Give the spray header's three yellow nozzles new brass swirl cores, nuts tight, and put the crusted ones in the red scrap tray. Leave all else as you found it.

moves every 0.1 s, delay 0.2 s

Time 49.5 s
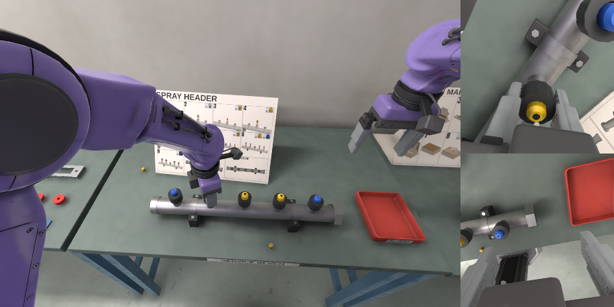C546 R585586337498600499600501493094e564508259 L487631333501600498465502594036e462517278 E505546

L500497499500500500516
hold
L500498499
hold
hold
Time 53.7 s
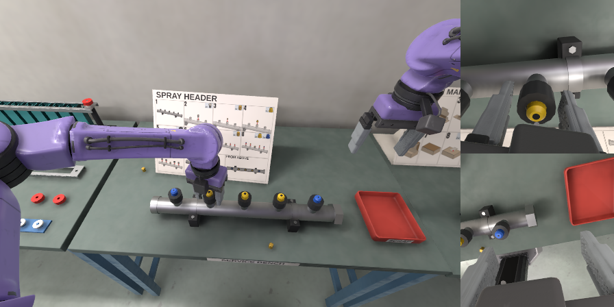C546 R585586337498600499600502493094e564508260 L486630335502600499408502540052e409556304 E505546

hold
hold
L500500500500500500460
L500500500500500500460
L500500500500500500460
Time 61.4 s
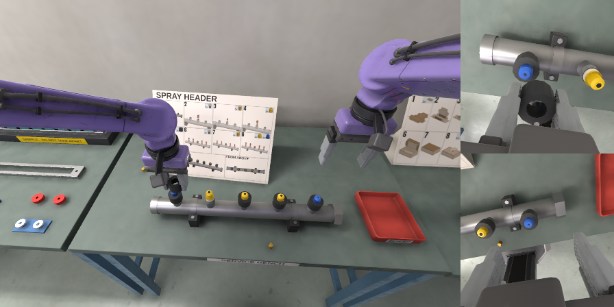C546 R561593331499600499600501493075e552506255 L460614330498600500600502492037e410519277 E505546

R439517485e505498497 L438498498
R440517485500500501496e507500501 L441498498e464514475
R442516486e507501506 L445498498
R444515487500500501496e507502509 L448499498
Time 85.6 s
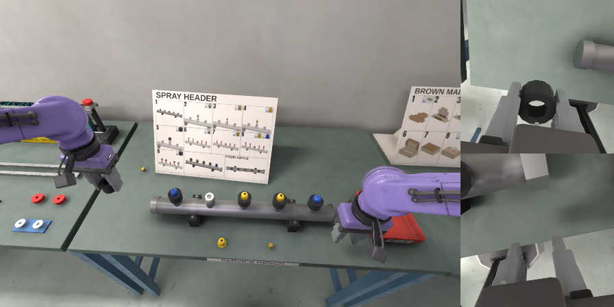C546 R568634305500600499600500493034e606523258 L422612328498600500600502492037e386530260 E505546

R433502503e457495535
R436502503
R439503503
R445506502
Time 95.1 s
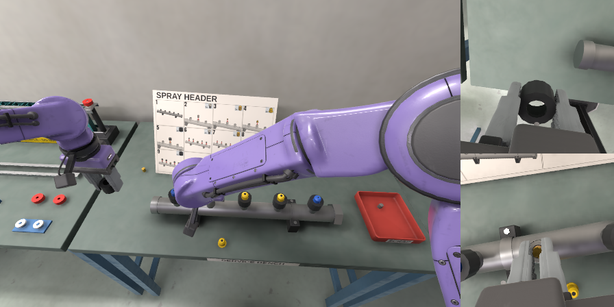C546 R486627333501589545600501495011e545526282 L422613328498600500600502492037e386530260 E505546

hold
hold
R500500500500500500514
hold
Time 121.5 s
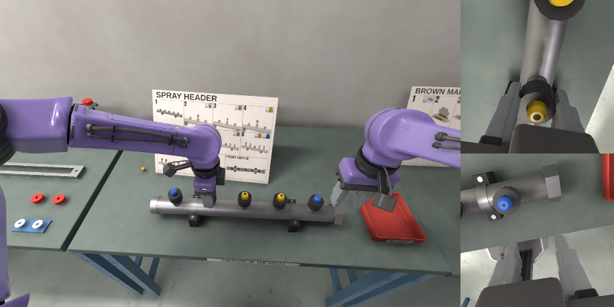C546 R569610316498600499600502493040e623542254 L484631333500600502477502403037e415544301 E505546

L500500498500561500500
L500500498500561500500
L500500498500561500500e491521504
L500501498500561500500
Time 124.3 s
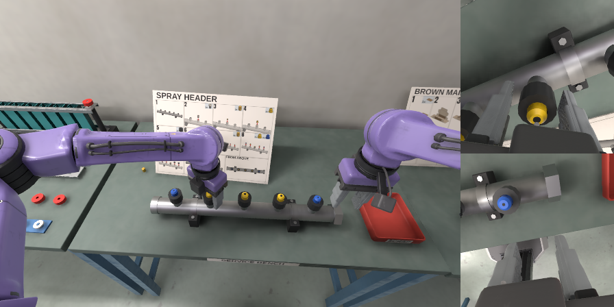C546 R569610316498600499600502493040e623542254 L486631334502600499414502552052e408560304 E505546

L500500500500430500500
L500500500500429500500
L500500500500428500500e508479497
L500499500500428500500
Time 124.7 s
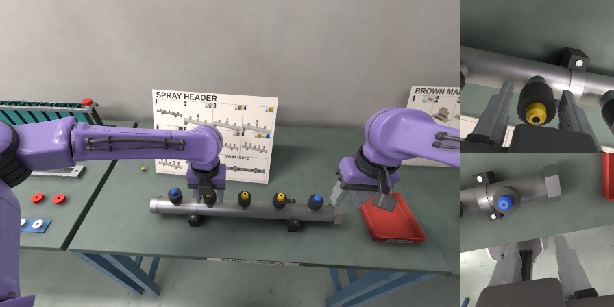C546 R569610316498600499600502493040e623542254 L485631334502600501401502483052e410554304 E505546

L500499500500427500500
L500500500500427500500e511477495
L500500500500428500500
L500500500500428500500e513478494
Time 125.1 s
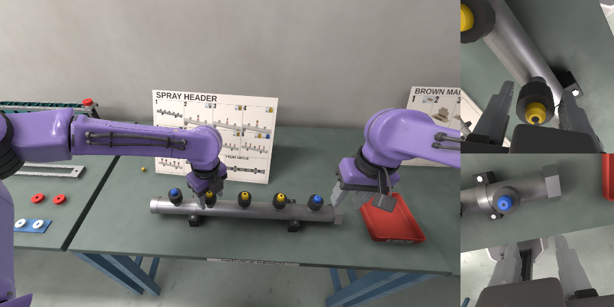C546 R569610316498600499600502493040e623542254 L484631333501600502441502419052e413547302 E505546

L500499500500428500500
L500499500500428500500e516476492
L500499500500428500500
L500499500500428500500e520475491
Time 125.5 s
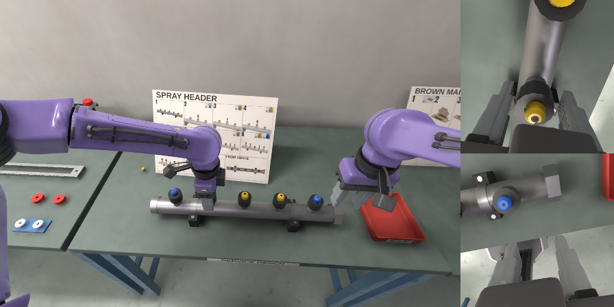C546 R569610316498600499600502493040e623542254 L484631332499600502514502401052e418539300 E505546

L500500500500427500500
L500500500500427500500e524476489
L499500500500427500500
L499499500500428500500
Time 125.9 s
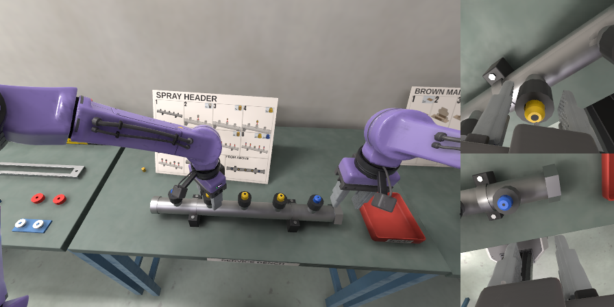C546 R569610316498600499600502493040e623542254 L485632331498600501585502448052e425532297 E505546

L499499500500428500500e529478486
L500499501500428500500
L500500501500428500500
L500500501500428500500e532483484
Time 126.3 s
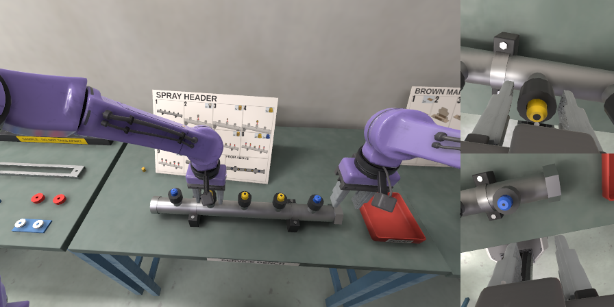C546 R569610316498600499600502493040e623542254 L486631331498600499598502522052e433525293 E505546

L500500500500428500500
L500499500500428500500
L500499500500428500500e533489483
L500499500501428500500
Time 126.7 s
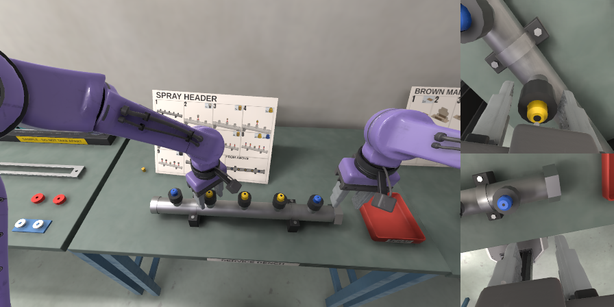C546 R569610316498600499600502493040e623542254 L487631332499600497555503584052e444520288 E505546

L500500500501430500500
L500500500500439500500e527496486
L500500501500451500500
L500500501500468500500
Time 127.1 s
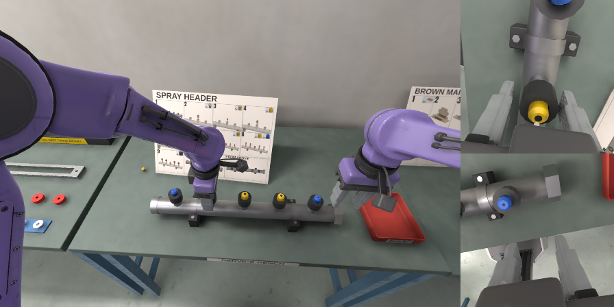C546 R569610316498600499600502493040e623542254 L487631333501600498492502600052e454517282 E505546

hold
hold
hold
hold
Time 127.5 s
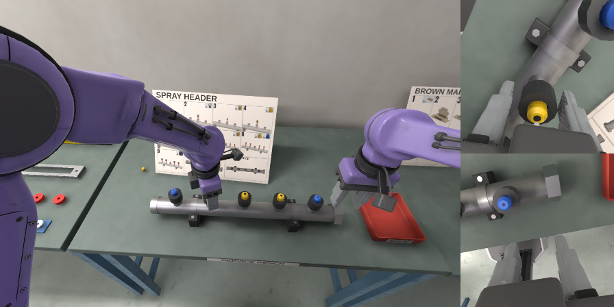C546 R569610316498600499600502493040e623542254 L487631334501600498465502594052e458517281 E505546

hold
L500500499500500500460
L500500499500500500460
L500499500500500500460
L500500498500500500490
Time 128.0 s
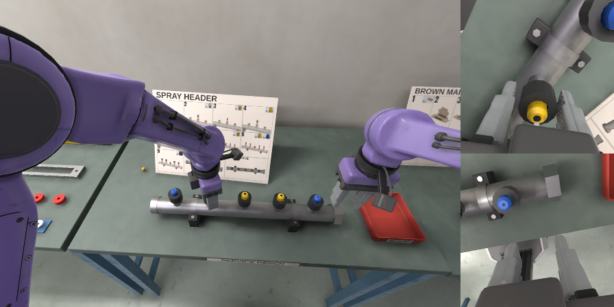C546 R569610316498600499600502493040e623542254 L487631334501600498465502594037e458517281 E505546

L500500498500500500490
L500500498500500500490
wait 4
L500500498500509500500
L500500498500520500500
L500500498500535500500
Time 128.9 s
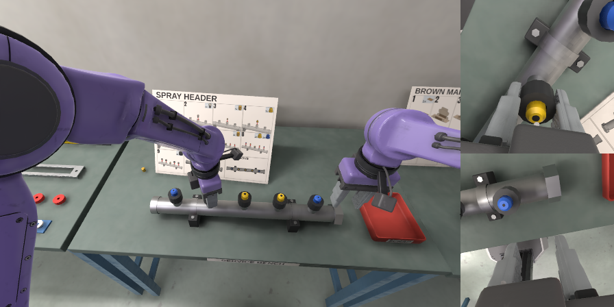C546 R569610316498600499600502493040e623542254 L487631334501600498466502594037e458517281 E505546

L500500498500547500500e477502512
L500500498500555500500
L500500498500559500500
L500500498500561500500e470508515
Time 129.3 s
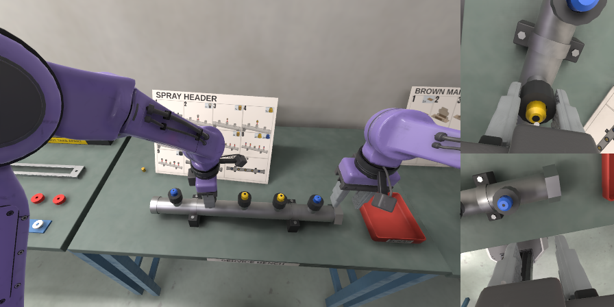C546 R569610316498600499600502493040e623542254 L487631333500600498515502599037e452518283 E505546

L500500498500561500500
L500500498500561500500
L500500498500561500500e470512515
L500500498500561500500
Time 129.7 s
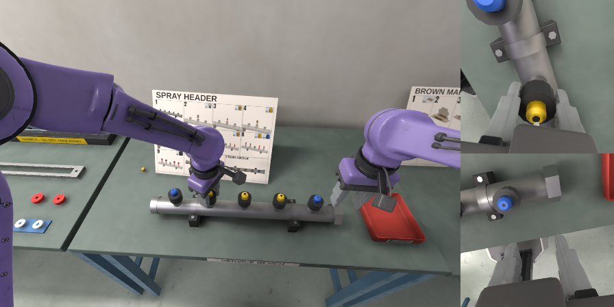C546 R569610316498600499600502493040e623542254 L487631331499600498571502570037e443520288 E505546

L500500498500561500500
L500500498500561500500e471517515
L500500498500561500500
L500500498500562500500
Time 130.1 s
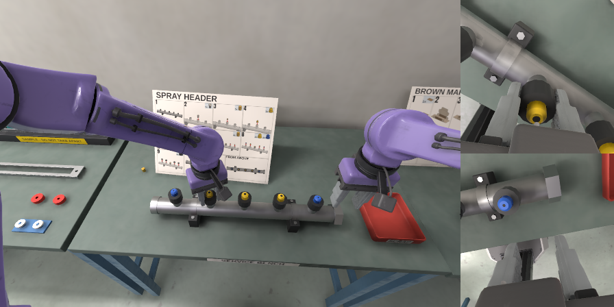C546 R569610316498600499600502493040e623542254 L486632331498600499598502522037e435524292 E505546

L500500498500561500500e474522513
L500500498500561500500
L500500498500561500500
L500500498500561500500e479523511
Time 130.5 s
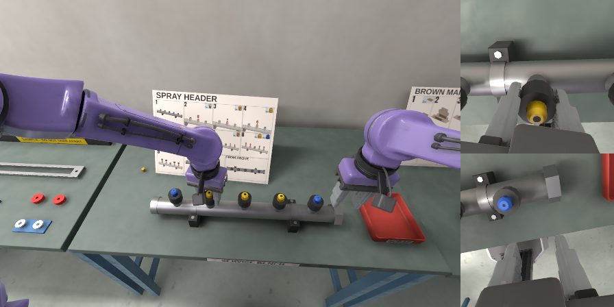C546 R569610316498600499600502493040e623542254 L485632331498600501591502459037e426530296 E505546

L500500498500561500500
L500500498500561500500
L500500498500562500500e483524509
L500500498500562500500
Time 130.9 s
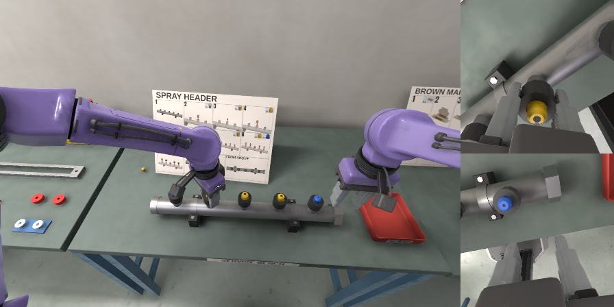C546 R569610316498600499600502493040e623542254 L484632331499600502548502412037e420536299 E505546

L500500498500561500500
L500500498500561500500e487523507
L500500498500561500500
L500500498500561500500
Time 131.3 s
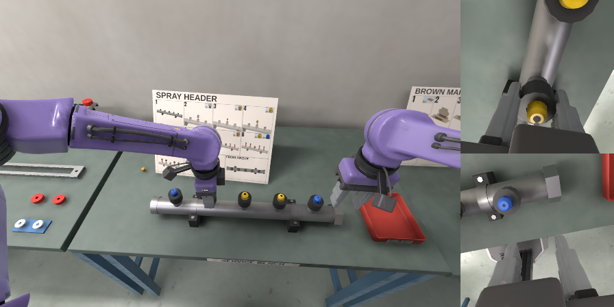C546 R569610316498600499600502493040e623542254 L484632332500600502485502401037e416543301 E505546

L500500498500561500500e490522505
L500500498500561500500
L500500498500561500500
L500500498500562500500e492521504
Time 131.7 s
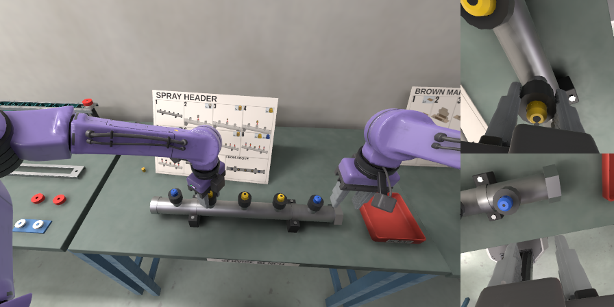C546 R569610316498600499600502493040e623542254 L484632334502600502429502429037e412549302 E505546

L500500498500562500500
L500500498500562500500
L500500498500561500500e494520503
L500500498500561500500
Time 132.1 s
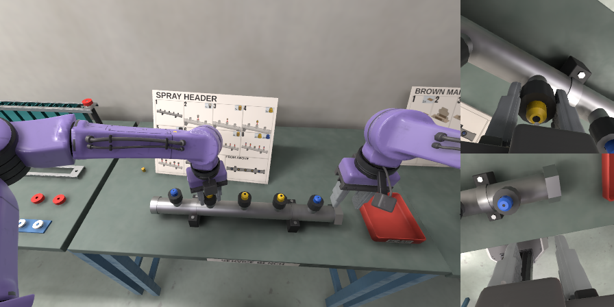C546 R569610316498600499600502493040e623542254 L485632334502600500401502487037e410555303 E505546

L500500498500559500500
L500500498500552500500
L500500498500542500500e496514501
L500500498500528500500
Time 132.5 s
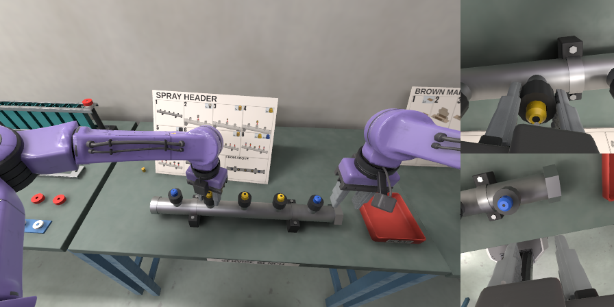C546 R569610316498600499600502493040e623542254 L486632334502600499412502547037e408560304 E505546

hold
hold
hold
hold
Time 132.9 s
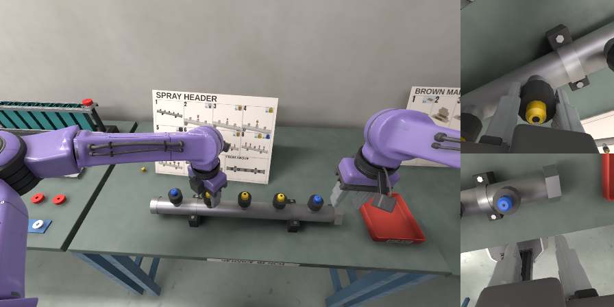C546 R569610316498600499600502493040e623542254 L486632334502600499425502566037e408563304 E505546

hold
L500500498500500500515
hold
hold
hold
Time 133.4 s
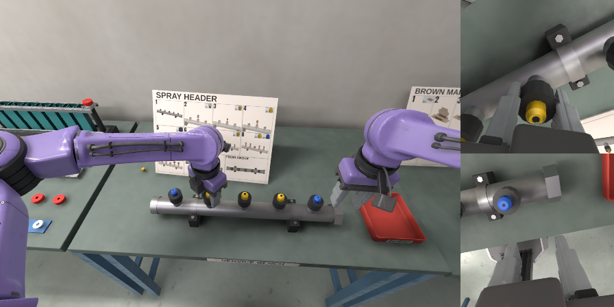C546 R569610316498600499600502493040e623542254 L486632334502600498425502567052e408563305 E505546

hold
hold
hold
L500500500500490500500
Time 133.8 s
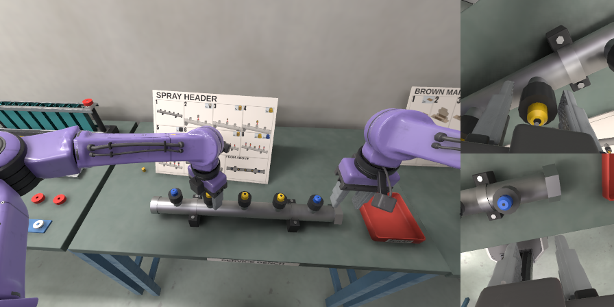C546 R569610316498600499600502493040e623542254 L486632334502600499425502567052e408563304 E505546

L500500500500477500500
L500500500500459500500
L500500500500445500500e504485498
L500499500500435500500
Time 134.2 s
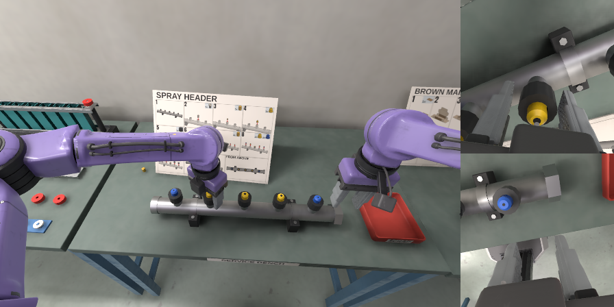C546 R569610316498600499600502493040e623542254 L486632334502600499414502551052e408561304 E505546

L500499500500430500500e505481497
L500499500500428500500
L500500500500428500500e508479497
L500500500500428500500
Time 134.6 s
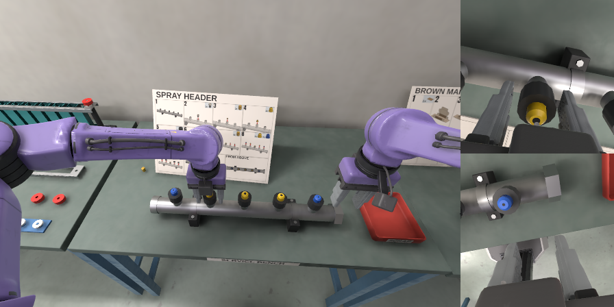C546 R569610316498600499600502493040e623542254 L485632334502600501404502474052e410555304 E505546

L500500500500428500500e510478496
L500500500500428500500
L500500500500427500500e512477495
L500500500500427501500
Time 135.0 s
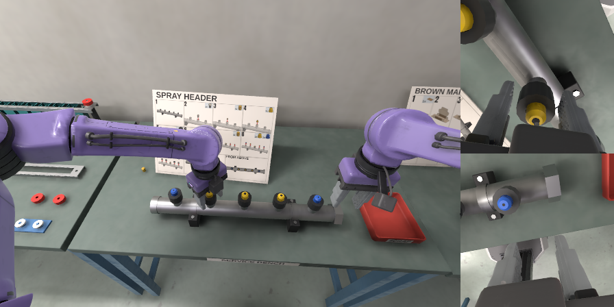C546 R569610316498600499600502493040e623542254 L484632333501600502441503419052e413548302 E505546

L500499500500427500500e515476494
L499499500500428500500
L499499500500428500500e517476492
L499500500500428500500
